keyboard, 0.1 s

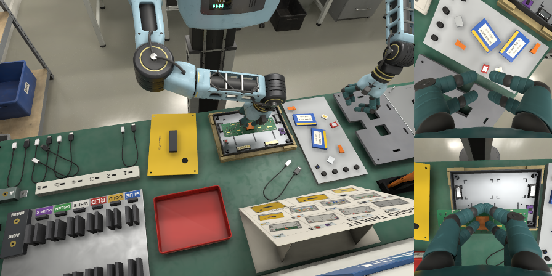R 179 696 497, -6 96 27, 98 1 20, 0, tips 19 -3 129, 19 6 130, -19 12 132, -19 -14 132. L 555 691 555, -18 97 -15, -67 -1 74, 15, tips 19 16 109, 19 -15 109, -19 -16 109, -19 16 109. Base. Camera 1631, 4 86 51, 100 -5 0

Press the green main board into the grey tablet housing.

L> x1 B -1 11 0.0
